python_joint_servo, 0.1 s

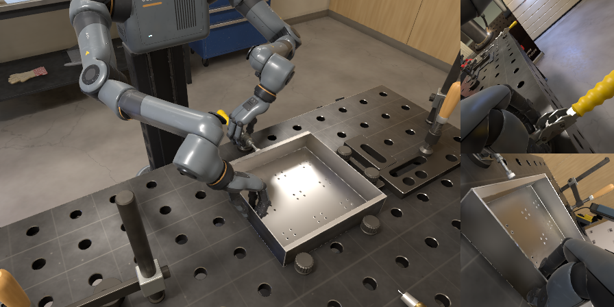R joints 60 25 -38 53 82 -64 -75, 737 -87 39, 31 1 -95, 0 100 1, 0, tips 17 40 123, 24 53 125, 6 54 124, -13 54 121. L joints 29 40 -35 115 73 -77 -35, 483 50 36, 1 0 -100, 0 100 0, 20, tips 17 -30 124, 25 -63 125, 6 -70 125, -14 -62 122. Torso joints 655. Camera 1158 -381 691, -64 37 -67, 50 87 0
right.servo_j([1.052, 0.443, -0.671, 0.922, 1.425, -1.123, -1.304])
right.gripper.move(0.000)
right.move_thumb(0.017, 0.040, 0.123)
right.move_index(0.024, 0.053, 0.125)
right.move_middle(0.006, 0.054, 0.124)
right.move_ring(-0.013, 0.054, 0.121)
left.servo_j([0.510, 0.696, -0.618, 2.007, 1.274, -1.345, -0.607])
left.gripper.move(0.020)
left.move_thumb(0.017, -0.030, 0.124)
left.move_index(0.025, -0.063, 0.125)
left.move_middle(0.006, -0.070, 0.125)
left.move_ring(-0.014, -0.062, 0.122)
torso.move(0.655)

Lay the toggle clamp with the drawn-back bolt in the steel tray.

right.servo_j([1.050, 0.446, -0.671, 0.930, 1.421, -1.121, -1.297])
right.move_thumb(0.023, 0.075, 0.104)
right.move_index(0.022, 0.030, 0.113)
right.move_middle(0.006, 0.044, 0.119)
right.move_ring(-0.012, 0.047, 0.119)
left.servo_j([0.509, 0.697, -0.617, 2.009, 1.272, -1.344, -0.606])
left.gripper.move(0.014)
left.move_thumb(0.017, -0.034, 0.124)
left.move_index(0.025, -0.058, 0.125)
left.move_middle(0.006, -0.069, 0.125)
left.move_ring(-0.014, -0.062, 0.121)
